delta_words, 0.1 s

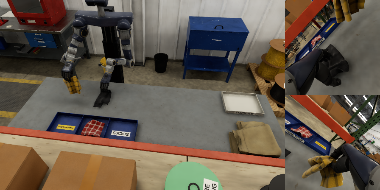R -607 971 1182, -5 95 -31, -15 -31 -94, 1, tips 14 43 122, 22 58 125, 5 59 124, -13 55 122, -27 56 109. L -354 1126 1251, -3 100 -6, 40 7 91, 80, tips 15 1 124, 21 -94 125, 4 -94 126, -13 -94 122, -27 -94 107. Base. Camera 1183, -1 70 71, 100 2 0

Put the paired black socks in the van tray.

R right 0 close 1t503515494i499489496m500496499r500501500l500500500 L down 1 close 1t500500500i500500500m500500500r500500500l500499500 B500500500
